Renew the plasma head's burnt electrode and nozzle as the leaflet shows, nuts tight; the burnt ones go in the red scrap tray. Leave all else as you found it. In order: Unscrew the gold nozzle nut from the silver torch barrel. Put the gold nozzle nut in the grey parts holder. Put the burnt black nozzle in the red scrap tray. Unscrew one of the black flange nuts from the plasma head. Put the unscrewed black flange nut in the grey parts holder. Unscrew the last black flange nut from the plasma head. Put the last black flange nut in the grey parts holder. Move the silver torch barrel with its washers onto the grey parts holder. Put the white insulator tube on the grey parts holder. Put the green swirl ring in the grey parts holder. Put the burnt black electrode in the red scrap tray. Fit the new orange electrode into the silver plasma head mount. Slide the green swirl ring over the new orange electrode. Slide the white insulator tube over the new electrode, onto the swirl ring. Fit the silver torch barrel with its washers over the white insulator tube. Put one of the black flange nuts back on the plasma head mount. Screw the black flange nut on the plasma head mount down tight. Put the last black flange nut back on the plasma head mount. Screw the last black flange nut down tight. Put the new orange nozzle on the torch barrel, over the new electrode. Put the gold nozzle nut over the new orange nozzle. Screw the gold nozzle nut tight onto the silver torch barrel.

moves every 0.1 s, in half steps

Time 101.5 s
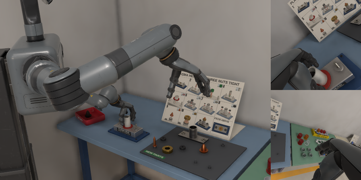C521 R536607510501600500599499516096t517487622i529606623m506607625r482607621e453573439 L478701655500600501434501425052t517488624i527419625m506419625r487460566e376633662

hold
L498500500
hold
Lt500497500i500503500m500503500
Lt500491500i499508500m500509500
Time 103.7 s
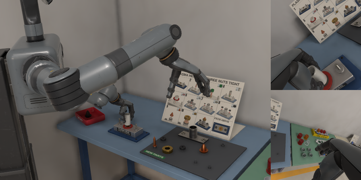C521 R536607510501600500599499516096t517487622i529606623m506607625r482607621e453573439 L478697655500600501434501425026t517476623i525433625m506434625r487459558e376631663

L500444500e497484512
L500442500t501488498i499508498m500505499r500499499e499484512
L502446498t501486497i499509497m500506498e503488510
L522460487e524506505
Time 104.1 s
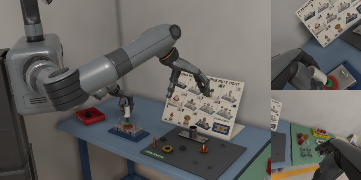C521 R536607510501600500599499516096t517487622i529606623m506607625r482607621e453573439 L478685654500600501434501424026t516476623i525434625m506435625r486458556e376628666

L547472476e551524498
L567490464t502486497e576538489
L582500456e591544479
L589506451e596544472
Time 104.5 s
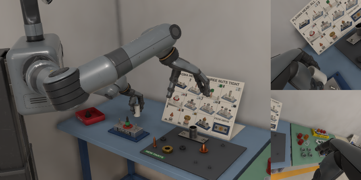C521 R536607510501600500599499516096t517487622i529606623m506607625r482607621e453573439 L494683646500600501435501424026t516476623i525434625m506435625r486457556e391635664

L587512450e593536467
L585516452e591530465
L582520454e587522463
L582524454e582516458
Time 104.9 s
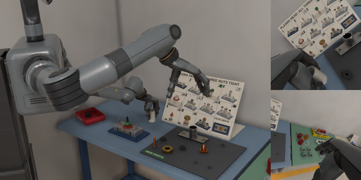C521 R536607510501600500599499516096t517487622i529606623m506607625r482607621e453573439 L513687635499600501435500424026t516476623i525434625m506435625r486457556e412642656

L582528456e578510453
L578536455e574506453
L574544457e568502452
L565554464e561500451
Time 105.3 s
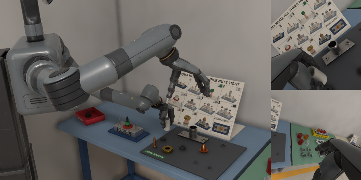C521 R536607509501600500599499516096t517487622i529606623m506607625r482607621e453573439 L530696626499600501434500424026t516476623i525434625m506435625r486457556e429644645

L552562472e548500454
L530560484e527502465
L509550495e511502479
L500536500e501502490
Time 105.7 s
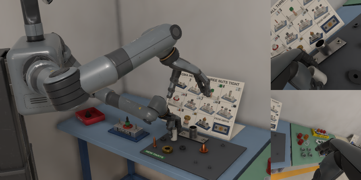C521 R536607509501600500599499516096t517487622i529606623m506607625r482607621e453573439 L536708622499600501434500424026t516476623i525434625m506435625r486457556e436643637

L498524502
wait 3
Lt501493499i500504499m500503499
L498500500t500499500i500500501m500501500
Lt500501500i500499500m500499500
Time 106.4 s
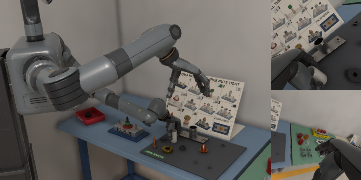C521 R536607509501600500599499516096t517487622i529606623m506607625r482607621e453573439 L536710622500600501434500424027t516477624i525433625m506434625r486457556e436644636

Lt500502500i500499500m500498500
L500500500t500502500i500498500m500498500
Lt500503500i500497500m500497500
Lt500507500i501491500m500490500r500501504
Lt501505500i501492499r500501505
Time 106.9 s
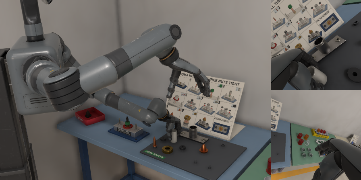C521 R536607509501600500599499516096t517487622i529606623m506607625r482607621e453573439 L536710622500600501434500424036t516481624i526429625m506429625r487458557e436644636

Lt501503500r500500506
Lr500501506
Lr500501505
Lt500499500
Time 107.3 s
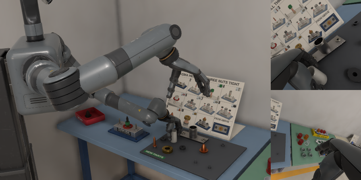C521 R536607509501600500599499516096t517487622i529606623m506607625r482607621e453573439 L536710622500600501434500424045t517484624i526423624m506423625r487459565e436644636

L500496502r500501502
L500480502
L500462500r500500501
L500444500
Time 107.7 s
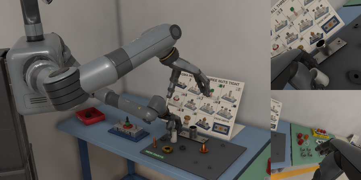C521 R536607510501600500599499516096t517487622i529606623m506607625r482607621e453573439 L536706623500600501434500424044t517483624i526423624m506423625r487460567e436644637

L496432501
L476434513
L455444525e463500542
L433458538e443500551
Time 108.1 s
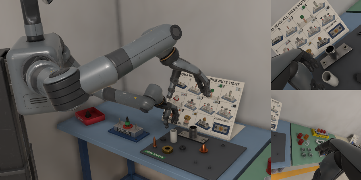C521 R536607509501600501599499516096t517487622i529606623m506607625r482607621e453573439 L531692625500600501435501424044t517483624i526423624m506423625r487460567e431643644

L418468546e427500553
L411478549e417498550
L409484551e411492547
L411488549e410484543
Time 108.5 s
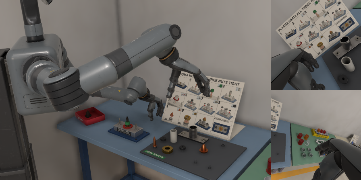C521 R536607510501600500599499516096t517487622i529606623m506607625r482607621e453573439 L512686636500600501434501424044t517483624i526423624m506423625r487460567e413643655

L409492549e406478539
L409496551e405472536
L407498551e403462532
L409504549e404456526
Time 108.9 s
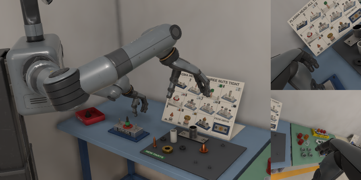C521 R536607510501600501599499516096t517487622i529606623m506607625r482607621e453573439 L492685646500600501434501425044t517483624i526423624m506423625r487460567e392636663

L415512548e411452521
L437524534
L463534520
L485538510
